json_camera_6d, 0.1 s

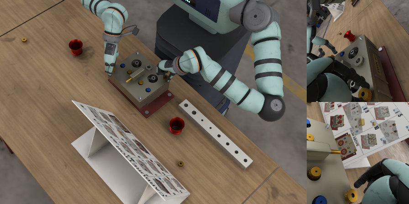R -152 -122 1477, -6 50 86, -22 83 -50, 20, tips 12 16 104, 13 62 105, 5 36 62. L 44 -93 1471, -6 51 86, 92 37 -15, 3, tips 5 -26 105, 22 -46 106, 5 -38 57. Base. Camera 2143, 6 -50 -86
{"right": {"position": [-0.152, -0.122, 1.477], "rotation": [0.973, 0.223, -0.060, -0.222, 0.834, -0.505], "gripper": 0.020, "thumb": [0.012, 0.016, 0.104], "index": [0.013, 0.062, 0.105], "middle": [0.005, 0.036, 0.062]}, "left": {"position": [0.044, -0.093, 1.471], "rotation": [0.395, -0.780, 0.486, 0.917, 0.369, -0.153], "gripper": 0.003, "thumb": [0.005, -0.026, 0.105], "index": [0.022, -0.046, 0.106], "middle": [0.005, -0.038, 0.057]}, "base": [0.000, 0.000, 0.000]}

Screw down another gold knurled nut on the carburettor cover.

{"right": {"position": [-0.153, -0.121, 1.477], "rotation": [0.973, 0.223, -0.060, -0.223, 0.834, -0.505], "gripper": 0.021, "thumb": [0.013, 0.016, 0.104], "index": [0.013, 0.062, 0.105], "middle": [0.005, 0.037, 0.062]}, "left": {"position": [0.043, -0.093, 1.472], "rotation": [0.395, -0.780, 0.486, 0.917, 0.369, -0.154], "gripper": 0.003, "thumb": [-0.001, -0.025, 0.104], "index": [0.027, -0.048, 0.105], "middle": [0.005, -0.038, 0.058]}, "base": [0.000, 0.000, 0.000]}
